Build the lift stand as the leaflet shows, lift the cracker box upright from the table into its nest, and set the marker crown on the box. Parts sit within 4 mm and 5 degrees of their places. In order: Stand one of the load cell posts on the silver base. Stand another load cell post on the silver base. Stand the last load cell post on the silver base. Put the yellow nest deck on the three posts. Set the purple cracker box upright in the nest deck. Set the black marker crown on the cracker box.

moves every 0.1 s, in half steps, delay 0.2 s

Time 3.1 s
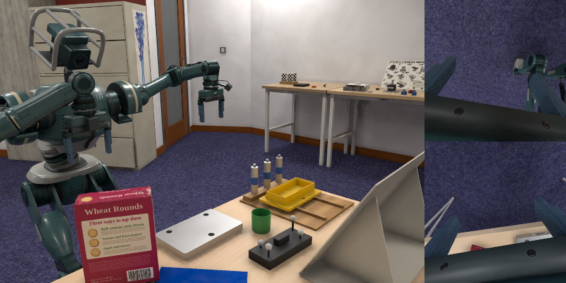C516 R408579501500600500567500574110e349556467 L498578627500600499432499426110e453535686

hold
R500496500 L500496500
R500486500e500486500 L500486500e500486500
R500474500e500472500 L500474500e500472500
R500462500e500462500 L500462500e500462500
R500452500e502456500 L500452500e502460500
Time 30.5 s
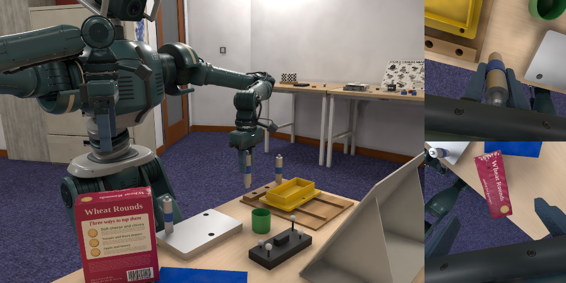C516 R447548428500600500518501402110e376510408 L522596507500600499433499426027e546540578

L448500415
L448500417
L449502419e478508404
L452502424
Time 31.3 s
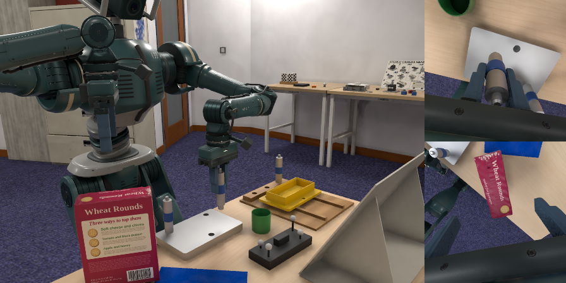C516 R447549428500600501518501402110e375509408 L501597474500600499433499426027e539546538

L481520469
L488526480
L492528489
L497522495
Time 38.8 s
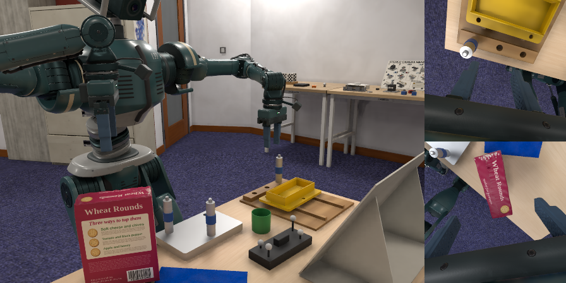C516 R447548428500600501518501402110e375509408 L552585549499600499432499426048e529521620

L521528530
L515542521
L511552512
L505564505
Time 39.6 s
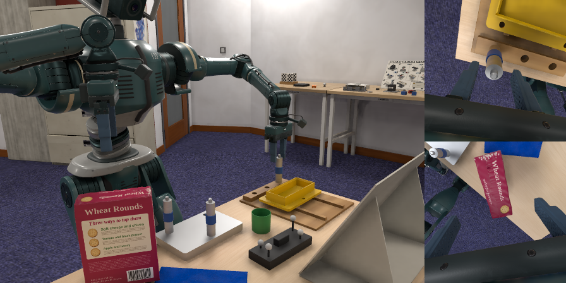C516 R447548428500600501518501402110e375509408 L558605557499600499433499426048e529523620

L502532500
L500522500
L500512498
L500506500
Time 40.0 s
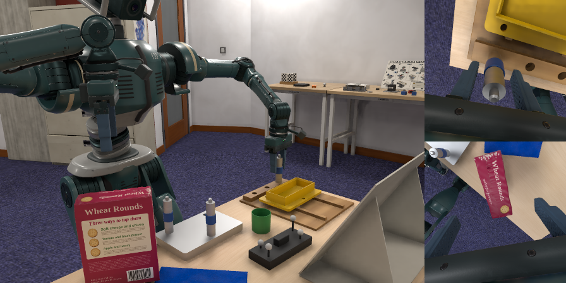C516 R447548428500600501518501402110e375509408 L558613557499600499433499426048e530525618

hold
hold
L500500500500500500460
L500500500500500500460
L500500500500500500460
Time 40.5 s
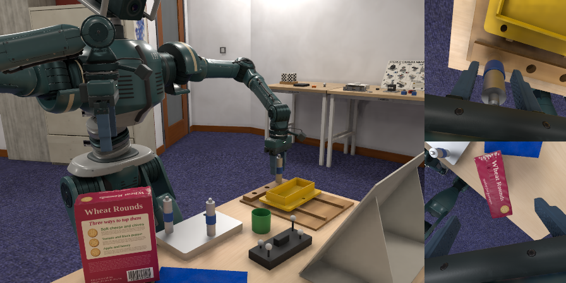C516 R447548428500600501518501402110e375509408 L558614557500600499433499426048e531525618

L500500500500500500462
hold
hold
hold
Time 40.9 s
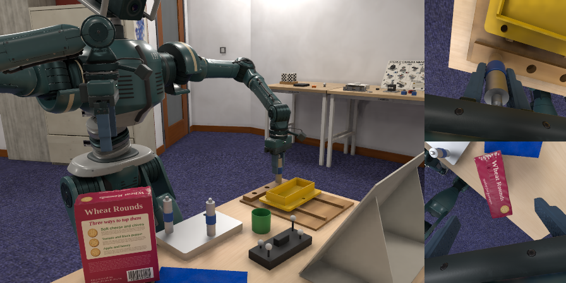C516 R447548428500600501518501402110e375509408 L558614557500600499433499426027e531525618

hold
L498492498
L498484498
L498470498
L498458498
L498446498
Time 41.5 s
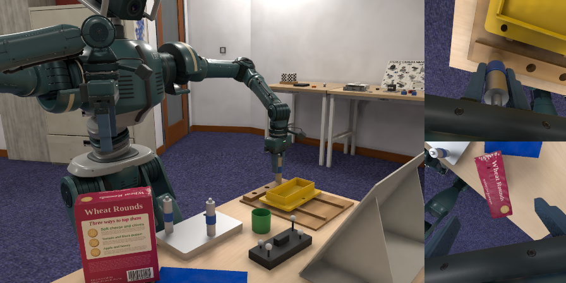C516 R447548428500600501518501402110e375509408 L558612557500600499433500426027e530524619

L499440496
L492446491
L483458485
L472472475
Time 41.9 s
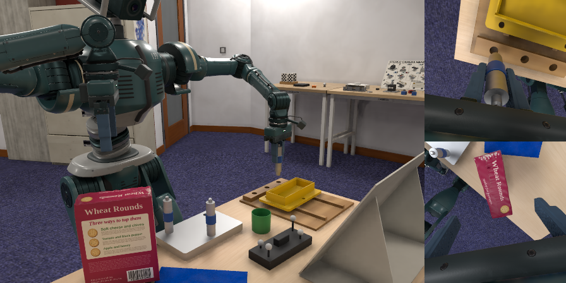C516 R447548428500600501518501402110e375509408 L557600556500600499433499426027e528521621

L464482465
L454492454
L444498446
L437502440e531524461
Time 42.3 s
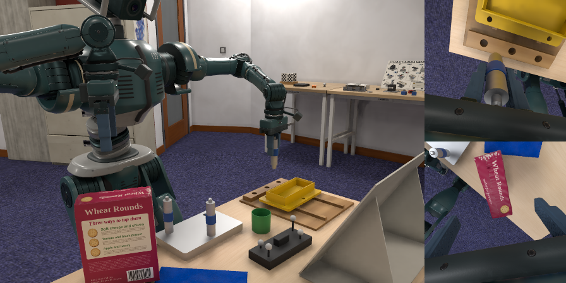C516 R447548428500600501518501402110e375509408 L550595550500600499433499426027e530523619

L431504434
L429502433
L427502433
L429500433
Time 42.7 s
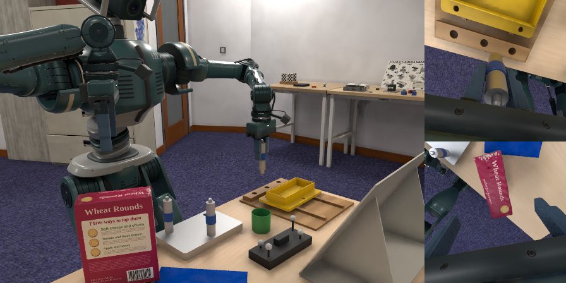C516 R447548428500600500518501402110e376509408 L536595536500600499433499426027e537529609

L429502433
L427502433
L427502431e520538400
L429502433
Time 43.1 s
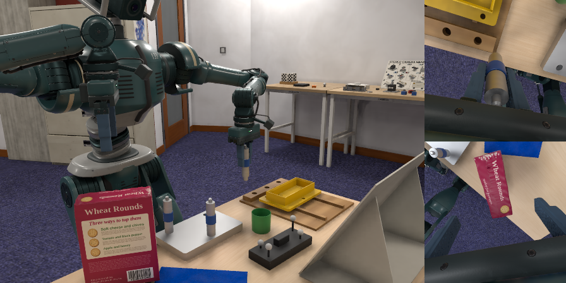C516 R447548428500600500518501402110e376509408 L521596522500600499433499426027e543539591

L433502434
L437502442
L442502447
L450504453
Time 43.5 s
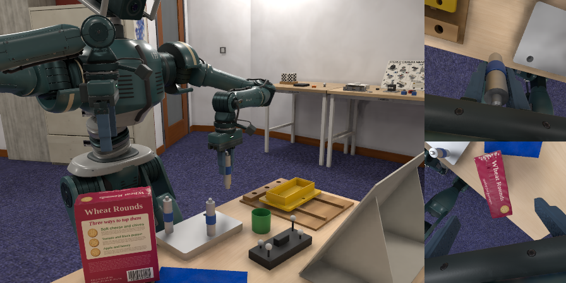C516 R447548428500600500518501402110e375509408 L506596507500600499433499426027e545547569

L457508462
L465516470
L475524479
L485528487
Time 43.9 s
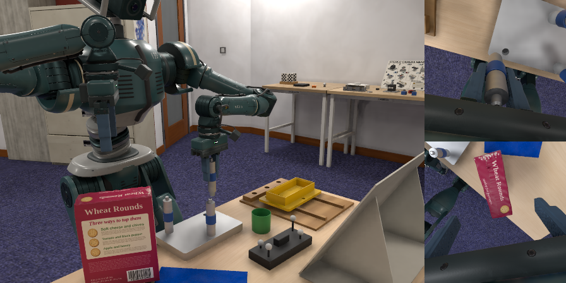C516 R447548428500600500518501402110e375509408 L495598498500600499433499426027e541552555

L494528493
L498522498
L500512498
L500506500
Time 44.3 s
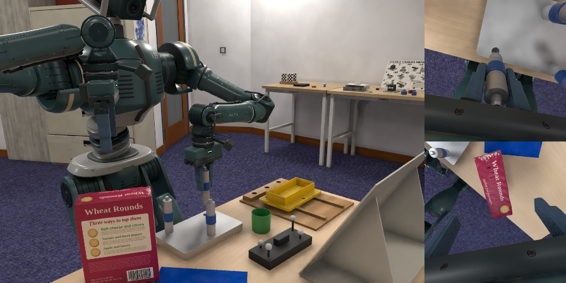C516 R447548428500600501518501402110e375509408 L492604495500600499433499426027e540555553

hold
hold
hold
L498500500
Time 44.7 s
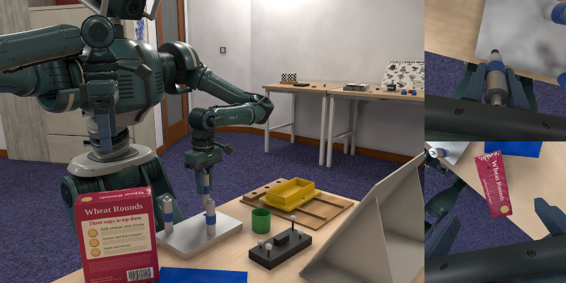C516 R447548428500600501518501402110e375509408 L492605495500600499432499426027e539555554

L498506500
L498510502
L500510502
L500510502
L500512500
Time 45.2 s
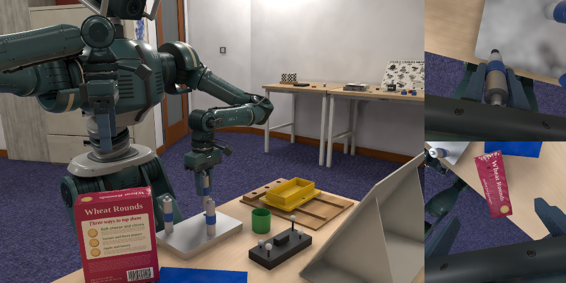C516 R447548428500600501518501402110e375509408 L492607496500600499432499426027e539556554

L500512500
L500510498
L500510498e500498498
L500510500
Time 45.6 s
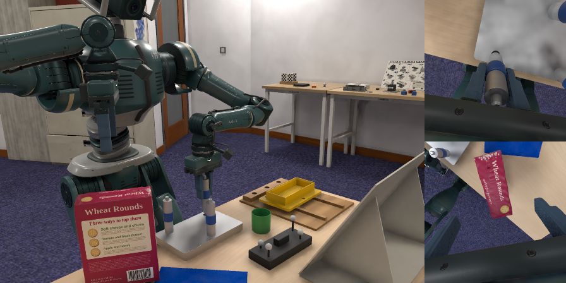C516 R447548428500600501518501402110e375509408 L492610496500600499433499426027e539557555

L500508500
L498508500
L498508500
L500508500
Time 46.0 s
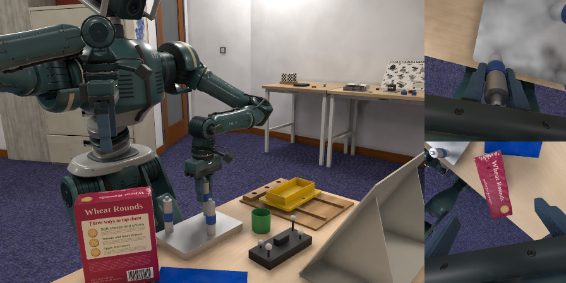C516 R447548428500600501518501402110e375509408 L492612495500600499433499426027e538557555

L500508500
L500508500
L500508500
L500508500
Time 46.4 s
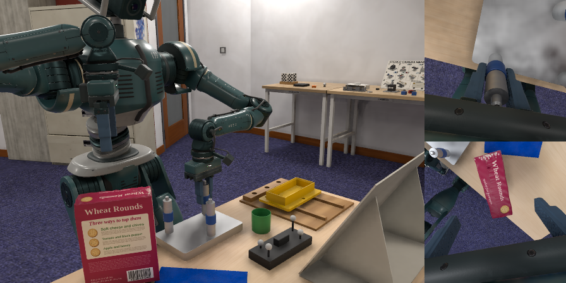C516 R447548428500600501518501402110e375509408 L492614496500600499433499426027e538558555

L500508500
L500510500
L500500500
hold
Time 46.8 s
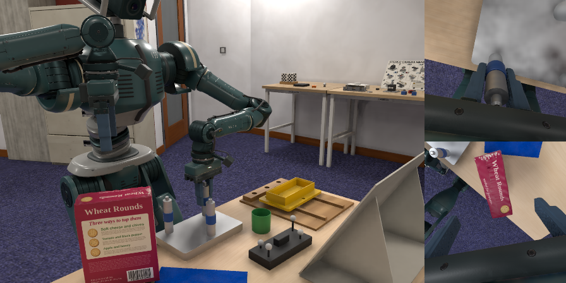C516 R447548428500600500518501402110e375509408 L492614496500600499432499426027e538558555

hold
hold
hold
hold
L500500500500500500521
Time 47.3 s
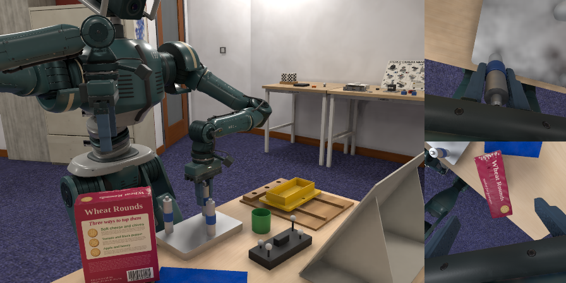C516 R447548428500600501518501402110e375509408 L492614496500600499432499426027e538558555

hold
hold
hold
hold
hold
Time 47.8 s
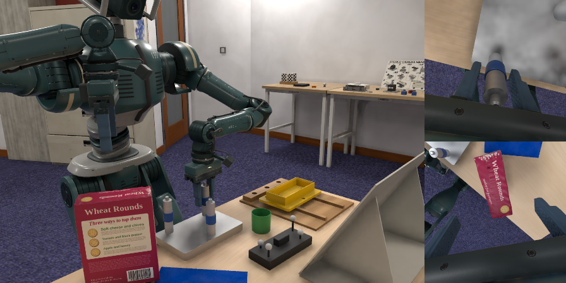C516 R447548428500600501518501402110e375509408 L492614496500600499432499426048e538558555

L500496500
L500482500
L500462500
L500436500
L500422500
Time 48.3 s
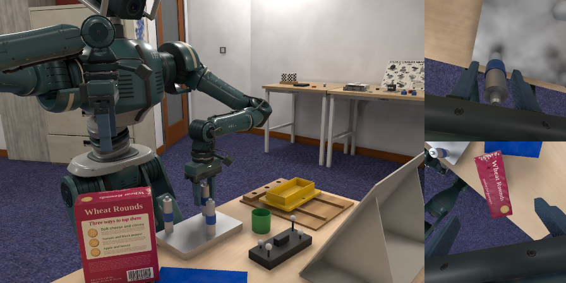C516 R447548428500600501518501402110e375509408 L492612496500600499433499426048e539557555

L500426500
L498438500
L500458500
L500476500
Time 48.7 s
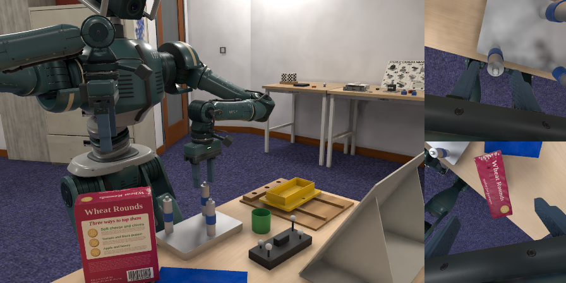C516 R447548428500600501518501402110e375509408 L492596496500600499432499426048e541551552

hold
hold
hold
L504500501
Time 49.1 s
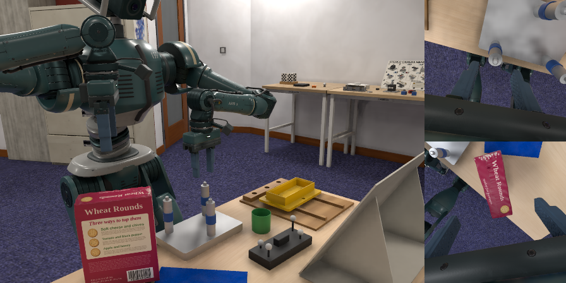C516 R447548428500600501518501402110e375509408 L492592496500600499432499426048e541550551

L509500504
L518500507500504500500
L524500509500508500500
L533500514500514500500
